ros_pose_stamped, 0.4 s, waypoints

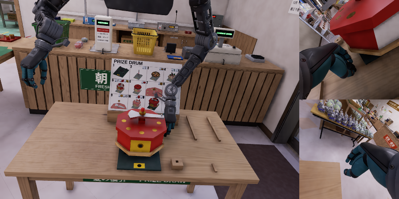R 387 -342 1142, 0 0 -100, 92 -38 0, 22, tips 15 29 124, 24 66 126, 7 65 125, -10 41 66. L 182 219 841, 0 0 -100, -99 -12 0, 22, tips 15 -28 124, 24 -64 125, 6 -67 125, -10 -41 61. Base. Camera 1110 122 1516, -88 -1 -47, -7 99 10
right_pose: {position: {x: 0.3866, y: -0.3415, z: 1.1419}, orientation: {x: -0.831, y: -0.556, z: -0.001, w: 0.000}}
right_gripper: {position: 0.0220}
right_thumb: {thumb_x: 0.0151, thumb_y: 0.0286, thumb_z: 0.1242}
right_index: {index_x: 0.0236, index_y: 0.0657, index_z: 0.1257}
right_middle: {middle_x: 0.0067, middle_y: 0.0654, middle_z: 0.1252}
right_ring: {ring_x: -0.0099, ring_y: 0.0405, ring_z: 0.0657}
left_pose: {position: {x: 0.1824, y: 0.2189, z: 0.8415}, orientation: {x: 0.749, y: -0.663, z: 0.000, w: 0.001}}
left_gripper: {position: 0.0224}
left_thumb: {thumb_x: 0.0151, thumb_y: -0.0283, thumb_z: 0.1241}
left_index: {index_x: 0.0241, index_y: -0.0643, index_z: 0.1253}
left_middle: {middle_x: 0.0057, middle_y: -0.0670, middle_z: 0.1250}
left_ring: {ring_x: -0.0098, ring_y: -0.0405, ring_z: 0.0614}
base: {forward: 0.0000, left: 0.0000, turn_left: 0.000}

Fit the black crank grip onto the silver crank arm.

right_thumb: {thumb_x: 0.0151, thumb_y: 0.0287, thumb_z: 0.1242}
right_index: {index_x: 0.0236, index_y: 0.0658, index_z: 0.1257}
right_middle: {middle_x: 0.0067, middle_y: 0.0654, middle_z: 0.1251}
right_ring: {ring_x: -0.0099, ring_y: 0.0397, ring_z: 0.0653}
left_pose: {position: {x: 0.1764, y: 0.2243, z: 0.8804}, orientation: {x: 0.749, y: -0.663, z: 0.000, w: 0.001}}
left_gripper: {position: 0.0077}
left_thumb: {thumb_x: 0.0167, thumb_y: -0.0408, thumb_z: 0.1208}
left_index: {index_x: 0.0232, index_y: -0.0587, index_z: 0.1239}
left_middle: {middle_x: 0.0056, middle_y: -0.0615, middle_z: 0.1233}
left_ring: {ring_x: -0.0099, ring_y: -0.0405, ring_z: 0.0584}
